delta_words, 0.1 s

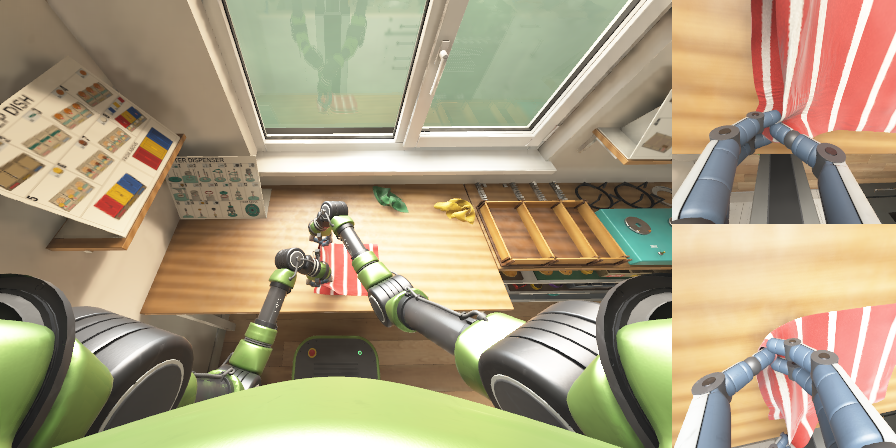R -46 862 443, 13 99 0, 99 -13 -1, 0, tips 0 -18 142, 12 -9 142, -12 -8 142. L -51 860 268, 8 100 0, 100 -8 -1, 0, tips 0 -6 141, 12 -12 148, -12 -18 143. Base. Head 0 58. Camera 1709, 0 85 53, 100 0 0

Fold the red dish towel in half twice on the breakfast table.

R right 0t500519492i500488492m500488492 L right 0t500481485i500528486m500506498 B500500500
